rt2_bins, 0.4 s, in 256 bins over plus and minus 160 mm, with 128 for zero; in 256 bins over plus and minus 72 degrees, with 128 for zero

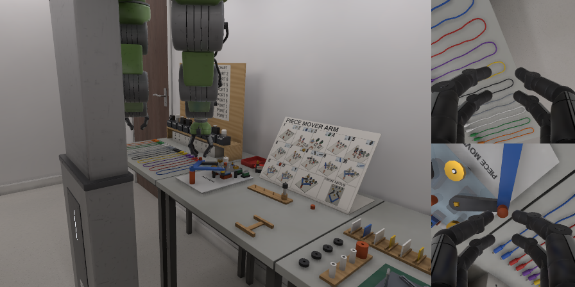R 419 277 98, 4 4 -100, -77 64 0, 23, tips 18 -19 146, 18 19 146, -18 20 146, -18 -20 146. L 236 551 194, 0 0 -100, -91 42 0, 30, tips 18 23 147, 18 -23 147, -18 -23 146, -18 23 147. Base. Camera -314 -778 480, 59 76 -25, 79 -61 2

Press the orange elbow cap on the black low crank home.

0 126 127 127 150 110 126 209 128 128 128 128 128 128 128 128 128 128 128 128 128 128 128 128 128 128 195 128 128 128 128 128 128 128 128 128 128 128 128 128 128 128
